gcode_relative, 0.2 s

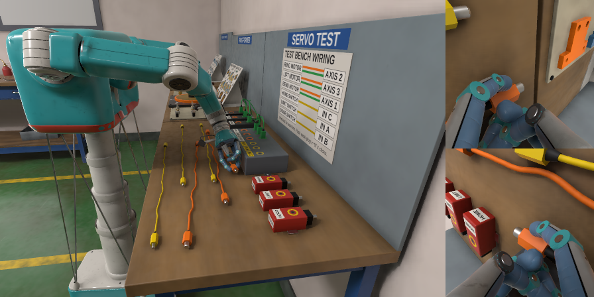R 513 -162 860, 31 -63 -71, 53 74 -42, 0, tips 0 26 79, 23 0 128, 0 16 125, 15 0 92. L 456 437 861, 12 69 -72, -72 56 41, 0, tips 0 -26 79, 20 0 127, 0 -19 126, 15 0 92. Base. Camera 426 -950 1256, 5 92 -39, 100 -5 0

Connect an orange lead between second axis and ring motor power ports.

T1 G91 G1 X-5.7 Y6.8 Z24.2 A1.6 B1.8 C-1.8 S0.0
T2 G91 G1 X-6.1 Y-3.4 Z23.4 A-2.3 B0.7 C2.7 S0.0
